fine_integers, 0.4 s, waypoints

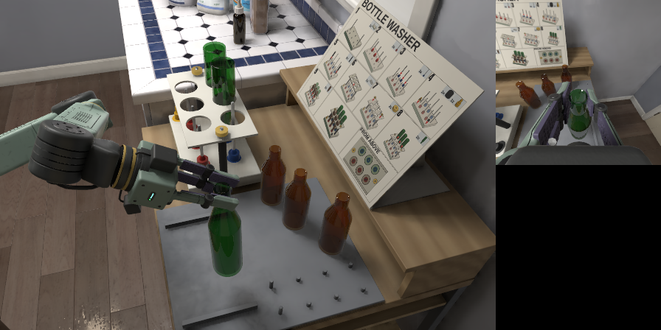R 779 -179 1093, 87 -12 -49, -14 -99 0, 26. Base. Camera 689 -602 1582, 21 68 -70, 96 -28 1
77903,-17912,109289,26454,-1865,15541,2602,0,0,0

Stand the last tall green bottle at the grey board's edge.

71617,-18921,103580,26489,-1994,15411,1642,66,-9,-1
